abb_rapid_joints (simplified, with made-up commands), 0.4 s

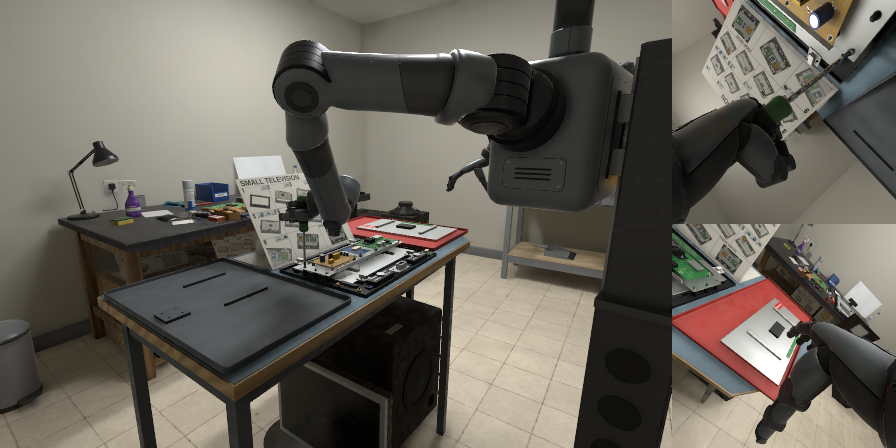R joints 80 120 -103 114 109 -29 -13, 469 -515 183, 0 0 -100, 98 21 0, 96, tips 17 -26 116, 31 121 114, 6 122 115, -20 122 111. L joints 86 65 -123 111 -12 -63 41, 645 239 172, 72 67 -20, -63 74 25, 0, tips 23 -35 94, 25 -43 67, 6 -38 65, -13 -36 58. Torso joints 728. Base. Camera -164 804 370, 70 -68 -22, -70 -72 -1
T_ROB_R: MoveAbsJ [79.9,119.8,-103.1,114.3,109.2,-28.9,-12.6], v10, fine, tool0;
T_ROB_R: g_MoveTo 96.0;
T_ROB_R: Set_thumb [16.5,-26.4,115.9];
T_ROB_R: Set_index [30.7,120.8,113.8];
T_ROB_R: Set_middle [5.6,122.3,115.0];
T_ROB_R: Set_ring [-19.5,121.9,111.3];
T_ROB_L: MoveAbsJ [85.9,65.1,-123.1,110.9,-12.0,-62.6,40.8], v10, fine, tool0;
T_ROB_L: g_MoveTo 0.0;
T_ROB_L: Set_thumb [22.7,-35.2,93.7];
T_ROB_L: Set_index [24.8,-43.4,67.4];
T_ROB_L: Set_middle [5.6,-38.4,65.1];
T_ROB_L: Set_ring [-12.9,-36.1,58.5];
Set_torso [727.7];
Set_base [0.0,0.0,0.0];

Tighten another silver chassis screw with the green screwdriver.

T_ROB_R: MoveAbsJ [80.1,120.0,-102.9,114.3,109.0,-29.2,-12.4], v10, fine, tool0;
T_ROB_R: Set_thumb [16.3,-29.8,114.1];
T_ROB_R: Set_index [30.3,120.5,114.4];
T_ROB_R: Set_middle [5.6,122.3,115.1];
T_ROB_R: Set_ring [-20.0,121.7,111.3];
T_ROB_L: MoveAbsJ [83.7,71.2,-121.5,105.8,-36.0,-42.0,49.5], v80, fine, tool0;
T_ROB_L: Set_thumb [22.7,-36.1,93.7];
T_ROB_L: Set_index [24.8,-45.1,63.9];
T_ROB_L: Set_middle [5.6,-39.6,58.9];
T_ROB_L: Set_ring [-12.9,-37.5,58.2];
Set_torso [725.7];
Set_base [0.0,0.2,0.0];
